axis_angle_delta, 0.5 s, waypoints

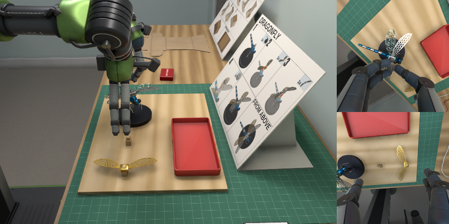R 491 -226 158, 0 0 -100, -1 -100 0, 126, tips 0 -75 146, 12 74 147, -12 74 147. L 497 -41 151, -1 -2 -100, 72 -69 1, 5, tips 0 11 144, 12 -13 145, -12 -9 145. Base. Camera 569 -835 544, 3 84 -54, 100 -4 0

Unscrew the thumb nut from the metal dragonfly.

right position: 0.0 0.0 0.0; gripper: 11.5; thumb: 0.0 1.0 0.0; index: 0.0 -1.0 0.0; middle: 0.0 -1.0 0.0
left position: 0.8 0.5 0.6; rotation: 0.18 0.96 0.22 0.1; gripper: 0.0; thumb: 0.0 -1.5 -0.7; index: 0.0 1.7 -0.8; middle: 0.0 1.0 -0.4
base: 0.0 0.0 0.0
